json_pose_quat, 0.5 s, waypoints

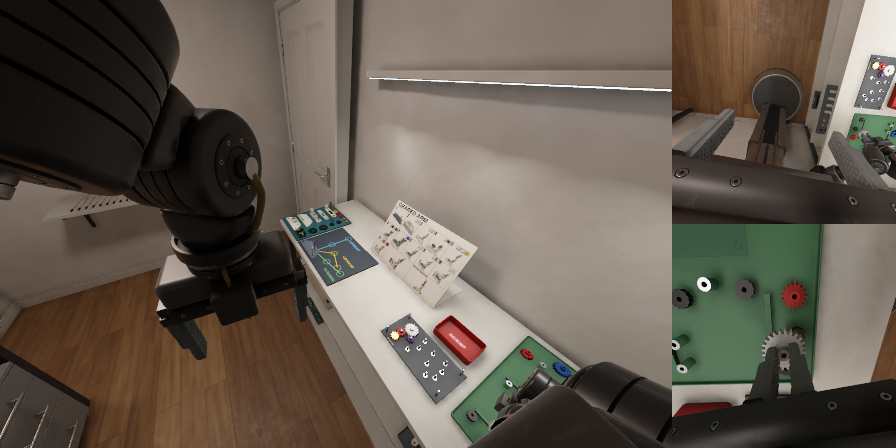R 124 -473 76, -1 0 -100, -34 94 0, 13. L 316 -1 537, 0 0 -100, 0 -100 0, 110. Base. Head -23 34. Camera 131 -34 799, 76 -32 -57, -39 -92 0
{"right": {"position": [0.124, -0.473, 0.076], "rotation": [0.004, 0.170, -0.985, -0.001], "gripper": 0.013}, "left": {"position": [0.316, -0.001, 0.537], "rotation": [0.000, 1.000, 0.001, 0.000], "gripper": 0.110}, "base": [0.000, 0.000, 0.000], "head": [-0.399, 0.601]}

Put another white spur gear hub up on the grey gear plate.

{"right": {"position": [0.327, -0.432, 0.075], "rotation": [-0.001, 0.125, -0.992, -0.001], "gripper": 0.000}}
